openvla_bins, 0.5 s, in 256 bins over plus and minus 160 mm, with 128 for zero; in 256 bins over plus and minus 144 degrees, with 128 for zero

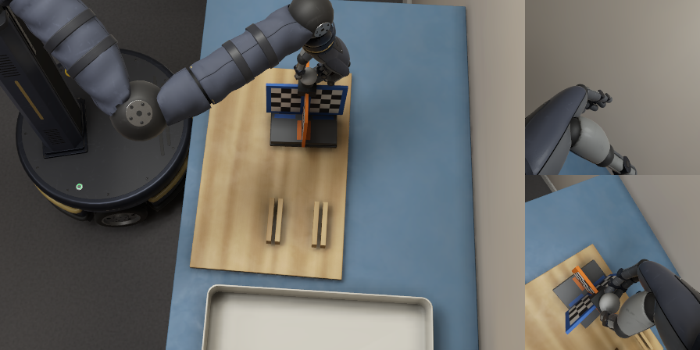R 87 -192 1338, -40 43 81, 88 -8 47, 24, tips 14 28 124, 24 67 125, 5 68 125, -10 43 56, -22 42 51. L 40 -643 1345, 59 70 -40, -81 55 -23, 96, tips 15 12 123, 21 -106 124, 4 -106 125, -13 -107 122, -28 -104 102. Camera 1375, -2 -36 -93

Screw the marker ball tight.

127 130 128 129 147 176 26 128 128 128 128 128 128 128 128 128 128 128 128 128 128 128 128 128 128 128 128 128 255 128 128 128 128 128 128 128 128 128 128 128 128 128 128 128
